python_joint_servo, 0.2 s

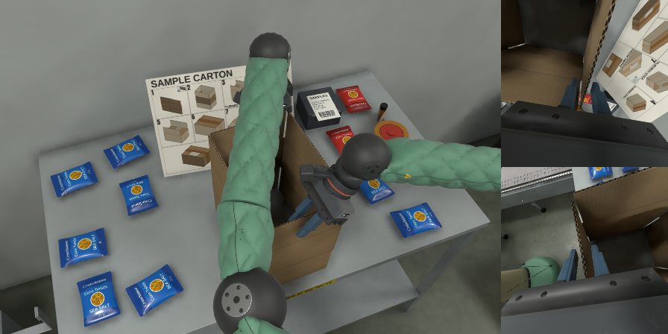R joints 84 28 -76 99 -82 70 -21, 778 101 301, 0 56 -83, 100 0 -1, 26. L joints 88 7 -65 42 74 -101 -57, 1060 31 311, 0 -11 -99, 100 0 0, 26. Torso joints 635. Base. Camera 396 385 1110, 55 -24 -80, -39 -92 2
right.servo_j([1.469, 0.485, -1.328, 1.729, -1.435, 1.214, -0.358])
right.gripper.move(0.026)
left.servo_j([1.528, 0.129, -1.128, 0.736, 1.294, -1.758, -1.003])
left.gripper.move(0.026)
torso.move(0.635)
base.move(0.000, 0.000, 0.000)

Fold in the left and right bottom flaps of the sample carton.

right.servo_j([1.479, 0.481, -1.334, 1.729, -1.438, 1.226, -0.351])
left.servo_j([1.529, 0.130, -1.127, 0.737, 1.294, -1.760, -1.003])
